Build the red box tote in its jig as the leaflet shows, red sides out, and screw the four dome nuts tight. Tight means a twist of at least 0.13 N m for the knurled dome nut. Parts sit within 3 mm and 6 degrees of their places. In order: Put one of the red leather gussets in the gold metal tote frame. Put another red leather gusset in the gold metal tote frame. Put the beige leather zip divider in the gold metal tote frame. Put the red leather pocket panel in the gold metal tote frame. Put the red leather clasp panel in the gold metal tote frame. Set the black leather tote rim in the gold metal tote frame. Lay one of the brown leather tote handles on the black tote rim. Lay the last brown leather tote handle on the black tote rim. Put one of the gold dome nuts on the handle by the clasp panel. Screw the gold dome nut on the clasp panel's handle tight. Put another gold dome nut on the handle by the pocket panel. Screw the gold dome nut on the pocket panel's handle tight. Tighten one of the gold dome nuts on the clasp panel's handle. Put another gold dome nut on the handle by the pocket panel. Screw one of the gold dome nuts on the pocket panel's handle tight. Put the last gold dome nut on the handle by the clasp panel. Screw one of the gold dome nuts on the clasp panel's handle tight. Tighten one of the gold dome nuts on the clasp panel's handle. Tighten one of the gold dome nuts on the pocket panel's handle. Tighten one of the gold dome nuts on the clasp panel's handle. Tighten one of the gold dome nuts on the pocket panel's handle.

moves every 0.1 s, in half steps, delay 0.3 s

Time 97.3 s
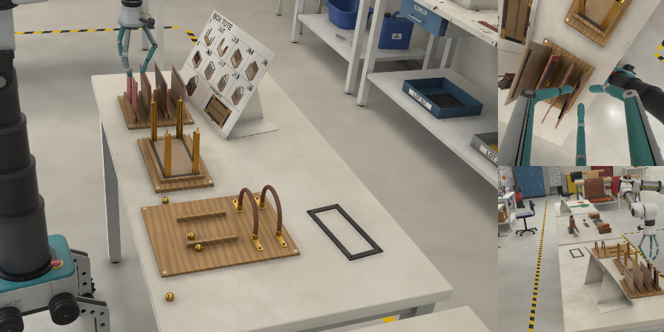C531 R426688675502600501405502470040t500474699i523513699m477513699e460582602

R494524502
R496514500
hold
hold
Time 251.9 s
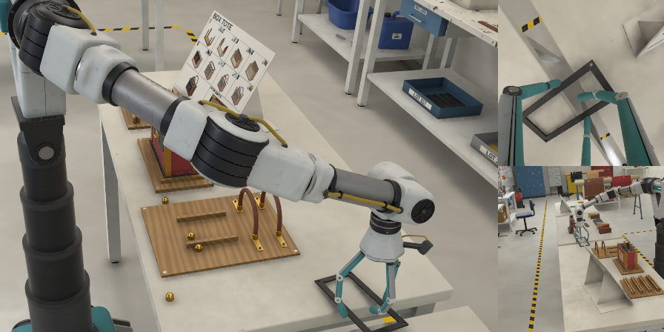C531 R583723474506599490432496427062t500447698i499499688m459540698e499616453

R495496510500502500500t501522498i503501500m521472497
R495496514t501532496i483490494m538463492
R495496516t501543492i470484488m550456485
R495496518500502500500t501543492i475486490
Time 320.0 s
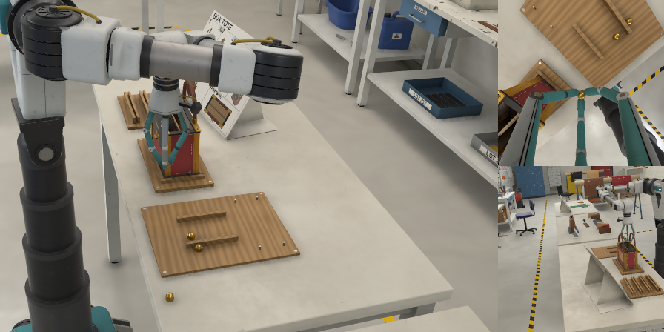C531 R464697567502600502418503443013t500488699i512507699m489506699e516604502

R497450508500452498500
R497452516500452500500
R496456522500452500500
R496462530500452500500
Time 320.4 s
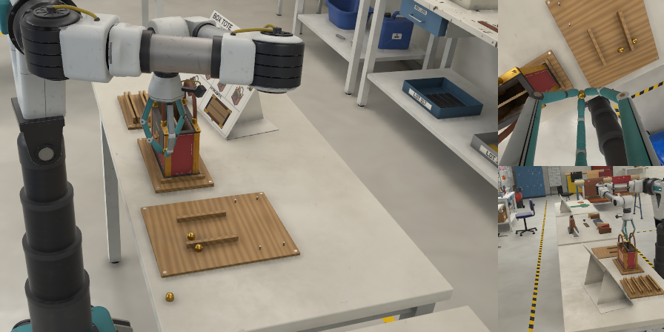C531 R465689568501600503436503423012t500488699i512507699m490507699e516599502

R495470538500452500500
R493480545500452500500
R493488549500454500500
R493494549500464500500
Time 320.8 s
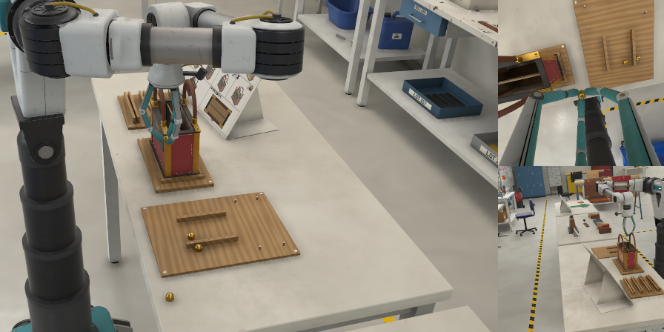C531 R465683572501600503459503409012t500488699i512507699m490507699e516593504

R493498551500476500500
R491502551500486498500
R491504549e495498542
R491508545
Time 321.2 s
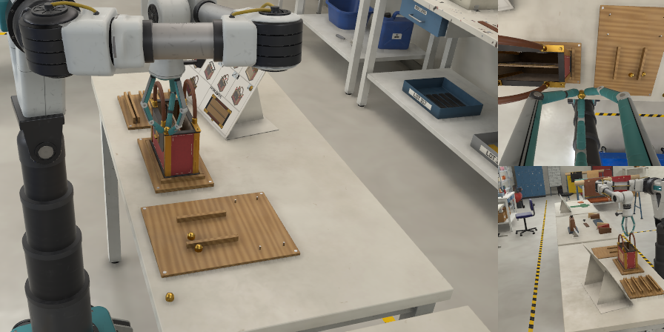C531 R464681581500600503482503402012t500488699i512507699m490507699e516592511

R493510541
R494510532
R494512522
R495512514
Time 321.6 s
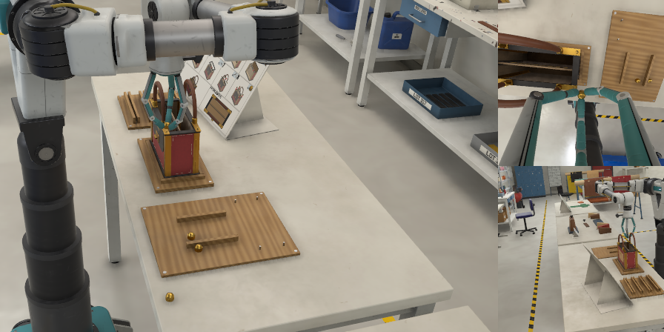C531 R463682588500600503487503401012t500488699i512507699m490507699e515593520

R495510508
R496506504
hold
hold
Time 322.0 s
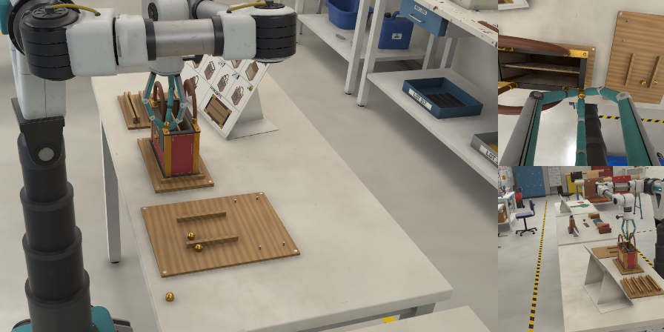C531 R463684592500600503487503401012t500488699i512507699m490507699e514594524

Rt500508498i484493494m514494495
hold
hold
R496500500
hold
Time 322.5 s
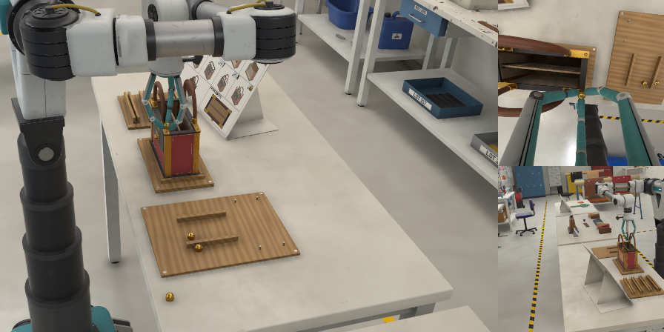C531 R463685592500600503487503401012t500488699i512507699m490507699e514594524

R496502498
R496502498
R496504498
R496504500
R496504500
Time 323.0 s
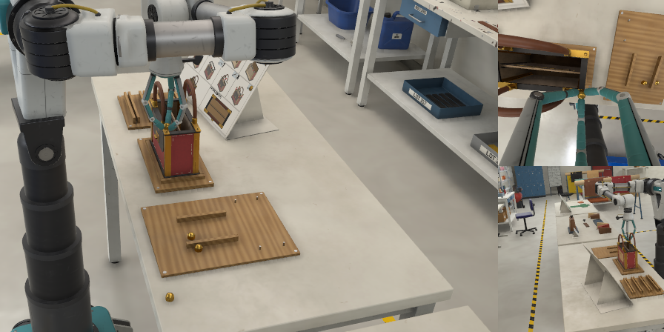C531 R463685592500600503487503401013t500488699i512507699m490507699e514595524

R496504502
R498504500
R498504500
hold
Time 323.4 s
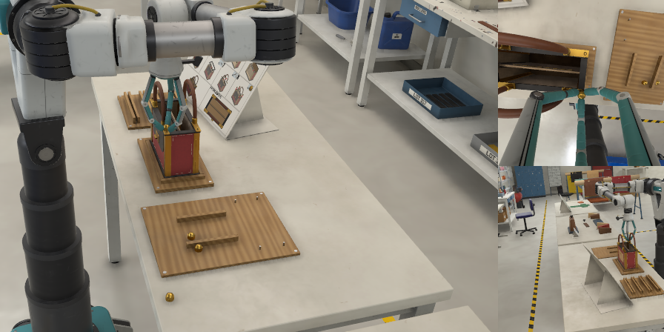C531 R463686592500600503487503401013t500488699i512507699m490507699e514595524

R496502500
hold
hold
hold
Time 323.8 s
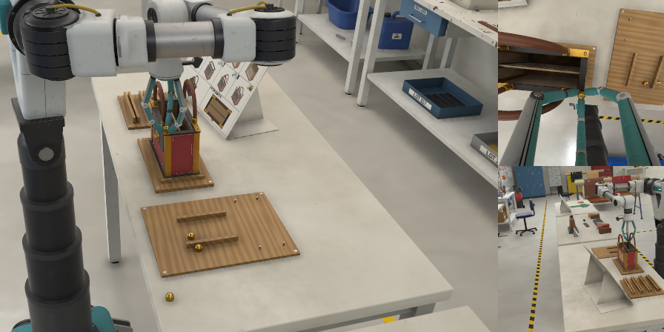C531 R463687592500600503487503401013t500488699i512507699m489506699e514596524

hold
R496500500
R496502500
R496504500
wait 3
R498502502500546500500
R498502502500592500500
R498502500500632500500
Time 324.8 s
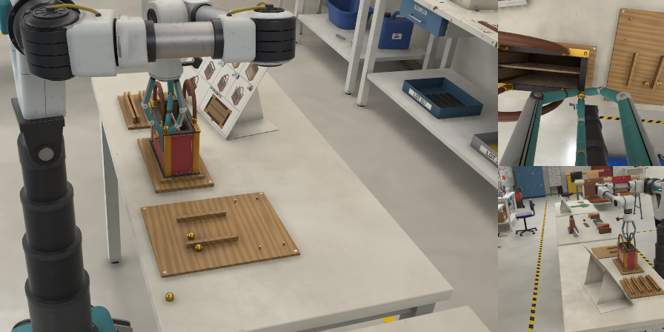C531 R462687592500600503487503401013t500488699i512507699m490506699e514596524

R496502500500646500500e504508494
R496502500500650500500
R496502500500642500500
R496502500500604500500
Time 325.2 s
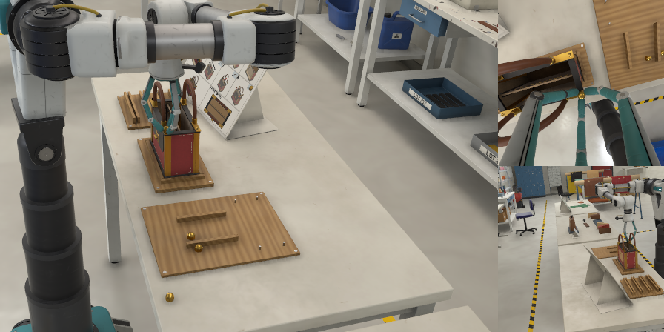C531 R463687591501600503443503418012t500488699i512506699m490507699e514597524

hold
R496502500500524500500
hold
hold
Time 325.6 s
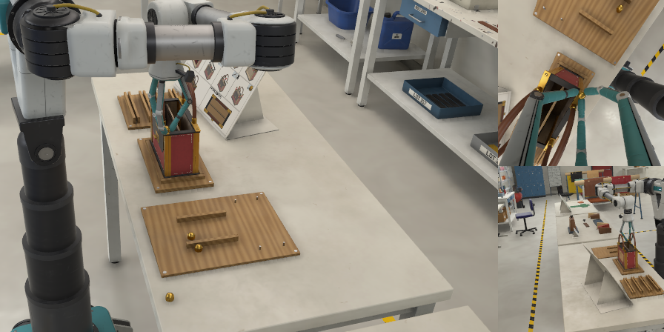C531 R461687589503600501403503475012t500488699i512506699m490507699e514598524

hold
Rt500507498i487496496m510495497
Rt500502499i496499499m503498499
Rt500499500i501500500m499500500
Rt500499500i501501500m499501500
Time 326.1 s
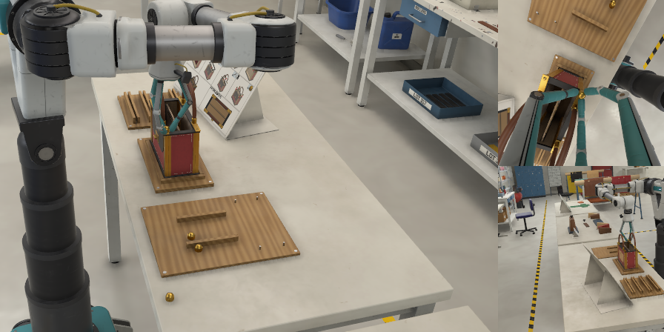C531 R461687589503600501402503481012t500488699i512506699m490507699e514598524

Rt500499500i502501500m499502500
Rt500498500i502502500m498502500
Rt500497500i503502500m497502500
Ri501501500m497502500
